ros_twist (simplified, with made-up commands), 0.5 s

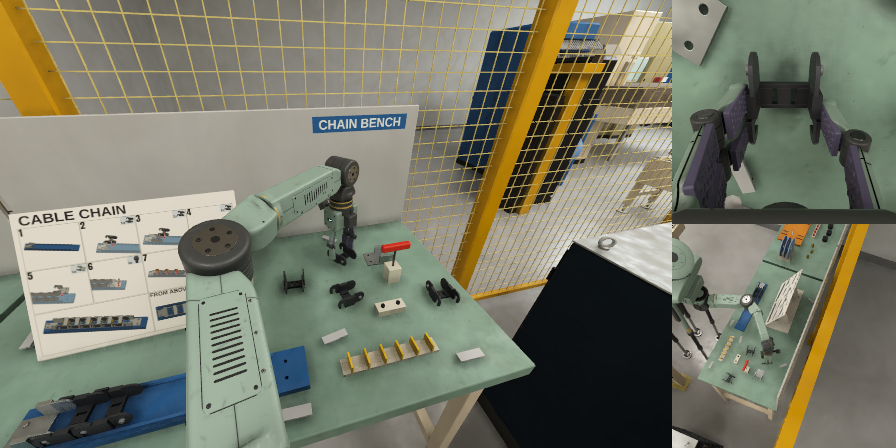R 797 -248 48, 0 0 -100, -42 91 0, 55. Base. Head -20 31. Camera 241 -31 502, 80 -29 -52, -34 -94 0

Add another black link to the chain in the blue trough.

twist: {linear: {x: -0.104, y: 0.185, z: 0.071}, angular: {x: -0.04, y: -0.03, z: 0.41}}
gripper: {position: 0.045}
cmd_vel: {linear: {x: 0.000, y: 0.000}, angular: {z: 0.000}}
head: {pan: 0.00, tilt: 0.00}
